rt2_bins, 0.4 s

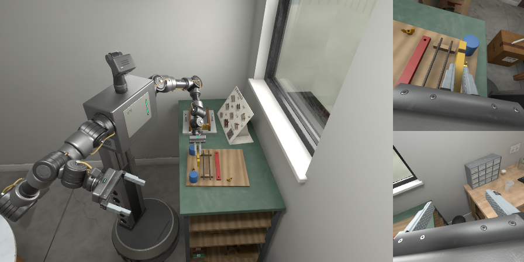R 461 -473 557, 93 21 -31, 21 -98 -1, 110. L 380 221 116, 35 -68 -65, -89 -46 0, 15. Base. Camera 853 -840 1229, -33 71 -62, 91 42 0

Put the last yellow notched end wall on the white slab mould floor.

0 128 128 128 128 128 128 0 127 200 154 127 128 199 254 128 128 128
